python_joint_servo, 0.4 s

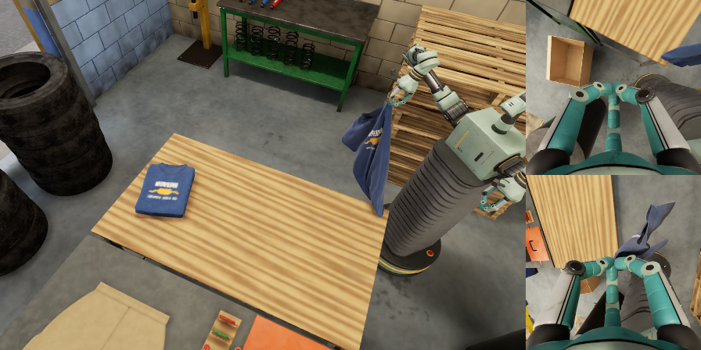R joints 143 57 -98 110 -114 125 4, 422 -275 599, 41 -3 -91, -91 -11 -41, 0, tips 0 -8 144, 6 6 144, -5 1 142. L joints 144 58 -99 110 -113 124 -70, 419 344 584, 41 -3 -91, 17 -98 11, 0, tips 0 4 146, 3 -6 145, -8 -3 146. Torso joints 477. Base. Camera 1486 628 1604, -25 -55 -80, -93 36 4
right.servo_j([2.495, 0.995, -1.711, 1.913, -1.987, 2.175, 0.072])
right.gripper.move(0.000)
right.move_thumb(0.000, -0.008, 0.144)
right.move_index(0.006, 0.006, 0.144)
right.move_middle(-0.005, 0.001, 0.142)
left.servo_j([2.514, 1.012, -1.731, 1.911, -1.966, 2.163, -1.228])
left.gripper.move(0.000)
left.move_thumb(0.000, 0.004, 0.146)
left.move_index(0.003, -0.006, 0.145)
left.move_middle(-0.008, -0.003, 0.146)
torso.move(0.477)
base.move(0.000, 0.000, 0.000)

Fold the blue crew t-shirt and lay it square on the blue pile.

right.servo_j([2.493, 0.982, -1.705, 1.914, -1.984, 2.175, 0.090])
right.gripper.move(0.036)
right.move_thumb(0.000, 0.020, 0.123)
right.move_index(-0.025, -0.015, 0.111)
right.move_middle(0.026, -0.015, 0.112)
left.servo_j([2.516, 1.024, -1.737, 1.911, -1.970, 2.163, -1.245])
left.gripper.move(0.048)
left.move_thumb(0.000, -0.028, 0.120)
left.move_index(-0.030, 0.018, 0.109)
left.move_middle(0.030, 0.018, 0.107)
base.move(0.000, -0.009, 0.000)
